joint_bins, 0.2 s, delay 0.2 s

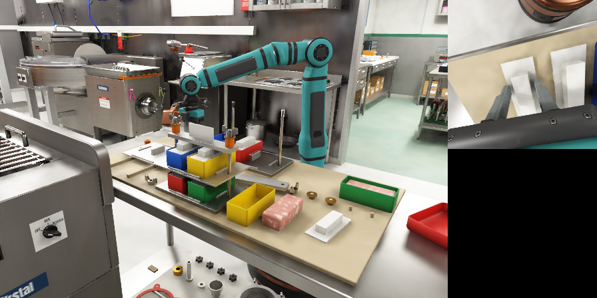R joints 59 -2 109 0 72 -42, 354 -485 34, 0 1 -100, 30 95 1, 44. Base. Camera 1561 106 465, -88 -32 -34, -35 94 1

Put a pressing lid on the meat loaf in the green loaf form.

128 128 128 127 128 129 0 128 128 128
